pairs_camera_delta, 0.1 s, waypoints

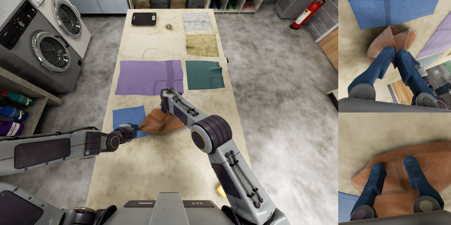R -9 -8 675, -2 40 92, 85 49 -19, 26. L -167 78 558, 25 -14 96, -1 -99 -15, 1. Base. Head 0 69. Camera 1480, 0 -36 -93

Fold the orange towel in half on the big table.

R: position x=+0 y=+4 z=+6 rotation rx=+0.2 ry=-0.1 rz=+0.5 | L: position x=+0 y=-1 z=+0 grip=-1 | base forward=+0 left=+0 turn_left=+0.0 | head pan=+1.0 tilt=+0.0
